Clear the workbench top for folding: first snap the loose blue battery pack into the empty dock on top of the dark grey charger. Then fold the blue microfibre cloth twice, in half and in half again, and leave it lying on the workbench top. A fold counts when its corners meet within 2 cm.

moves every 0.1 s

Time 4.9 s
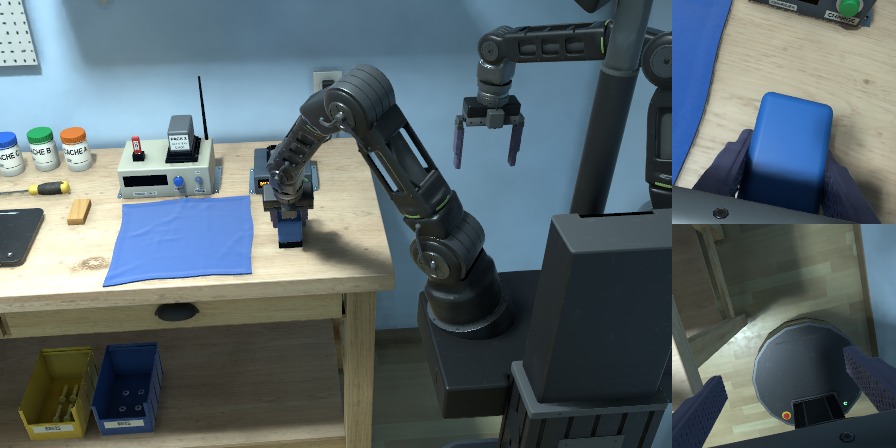C534 R577699591500600500600500508110e640616537 L467742598496588548600500509055e506624516

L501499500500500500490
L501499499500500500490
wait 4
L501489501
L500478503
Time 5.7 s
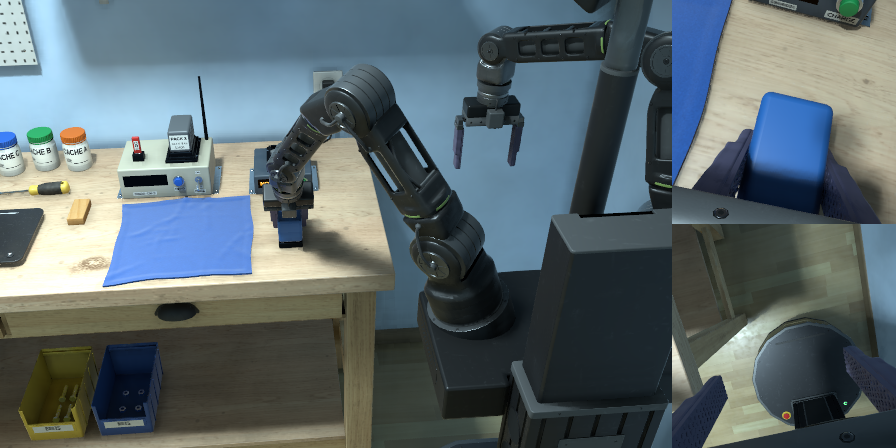C534 R577699591500600500600500508110e640616537 L467741599496588548600500509055e506623515

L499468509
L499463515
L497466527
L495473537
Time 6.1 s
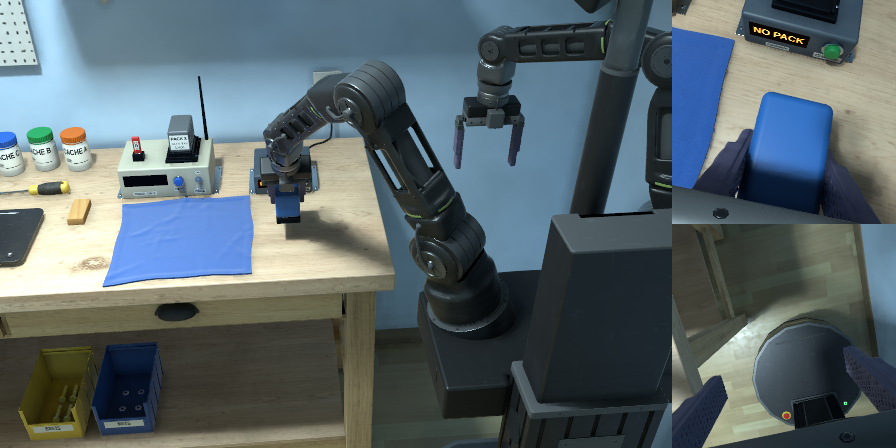C534 R577698591500600500600500508110e640616537 L466728604496588548600500509055e509622515

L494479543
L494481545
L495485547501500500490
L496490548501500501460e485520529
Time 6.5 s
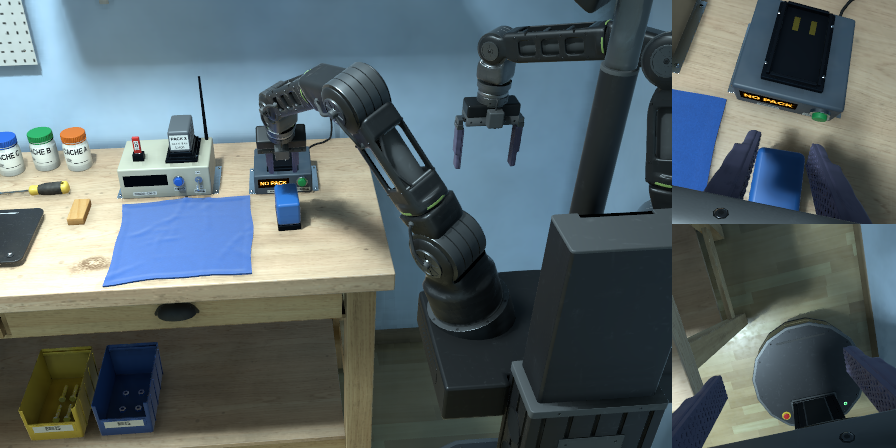C534 R577699591500600500600500508110e640616537 L463719624496588547600500509045e504627525

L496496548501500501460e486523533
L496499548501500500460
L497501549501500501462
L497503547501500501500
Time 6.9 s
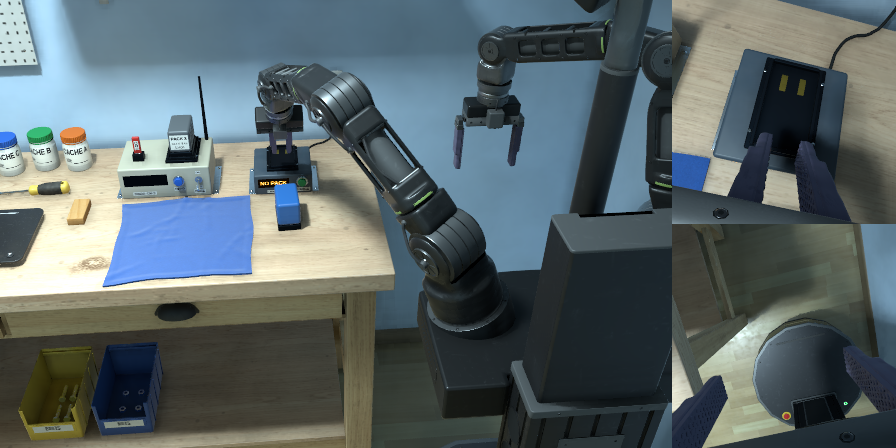C534 R577699591500600500600500508110e640616537 L460718648496588547600500509020e499639542

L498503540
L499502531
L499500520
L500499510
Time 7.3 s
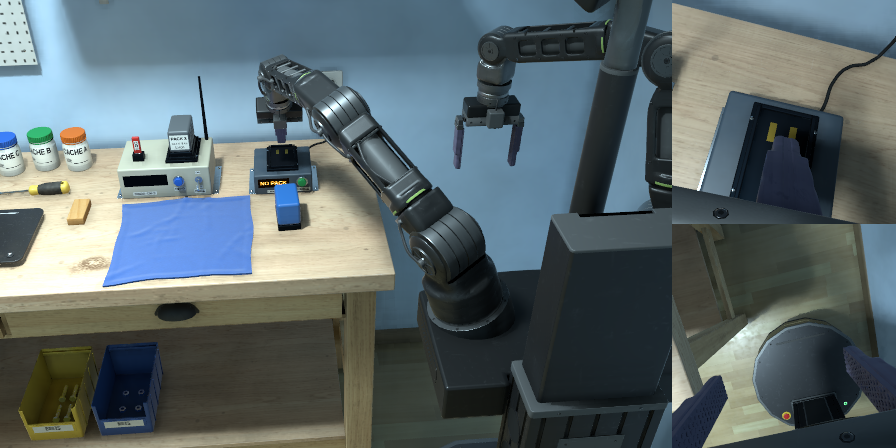C534 R577699591500600500600500508110e640616537 L459720662496588548600500508000e499651555

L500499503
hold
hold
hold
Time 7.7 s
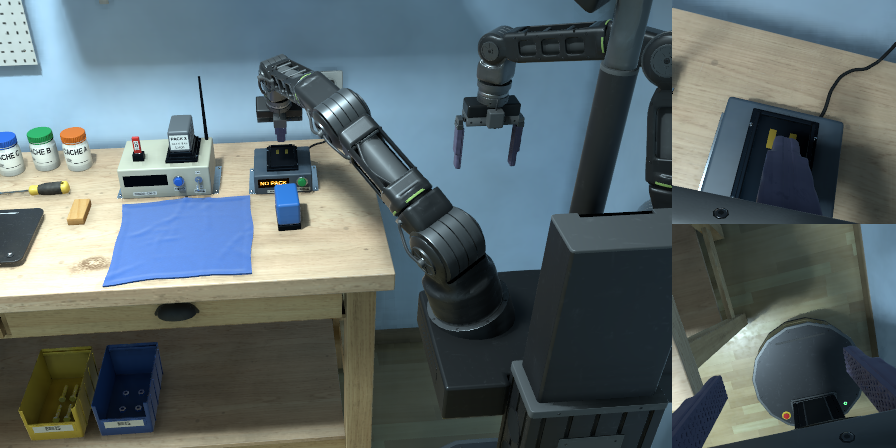C534 R577699591500600500600500508110e640616537 L459720664496588548600500509000e499652555

L502498492500500500514
L503497483500500500519
L504496472500499500500
L505496463500499500535
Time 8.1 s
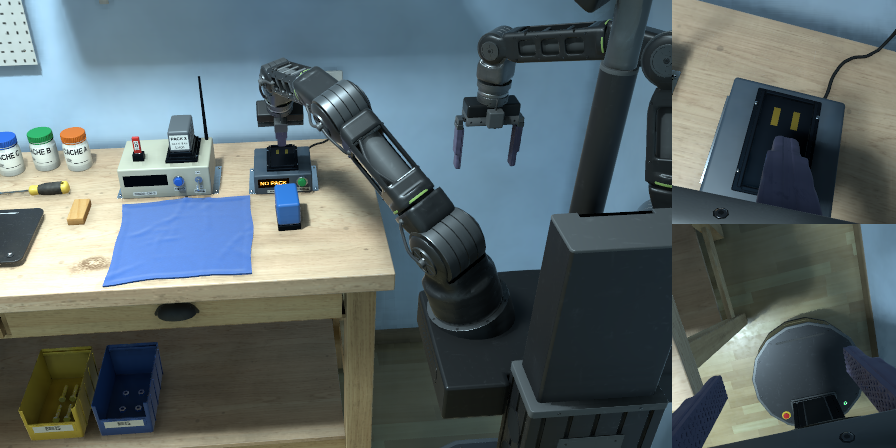C534 R577699591500600500600500508110e640616537 L460719657495588548600500509000e499645549

L506495456500499500500
L507495452500499500540
L507495451499499500538
L507495452499499500540
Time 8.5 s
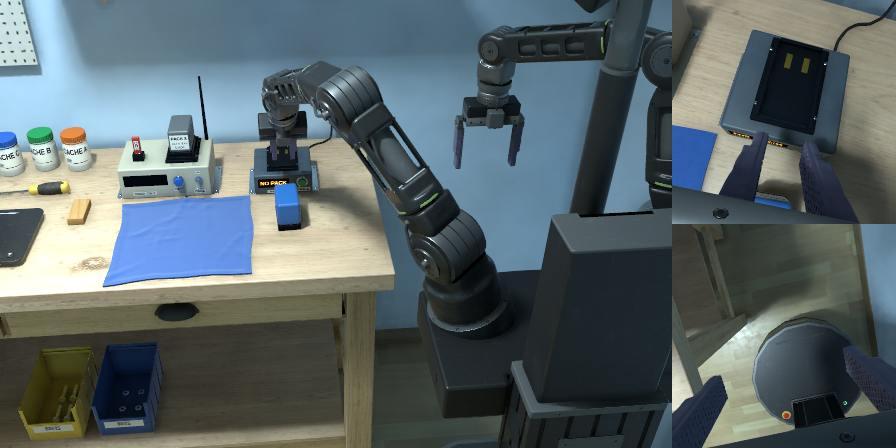C534 R577699591500600500600500508110e640616537 L462717637494587548599501511032e502631532

L507495452500499499536
L507496451499499499540
L507497451499499500537
L506501455
